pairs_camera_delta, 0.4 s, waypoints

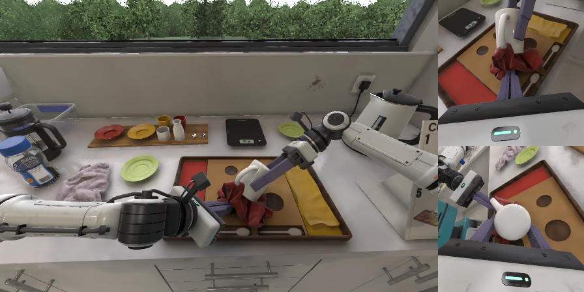R 107 104 498, -77 61 18, 20 -4 98, 76. L 20 171 472, 52 23 82, 70 45 -56, 2. Base. Head -3 39. Camera 464, 0 -78 -63

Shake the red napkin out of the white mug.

R: position x=+3 y=+5 z=+6 rotation rx=-2.7 ry=-1.7 rz=+2.0 grip=-9 | L: position x=-4 y=+6 z=+3 rotation rx=-0.8 ry=-0.6 rz=+0.4 grip=-1 | base forward=+0 left=+0 turn_left=+0.0
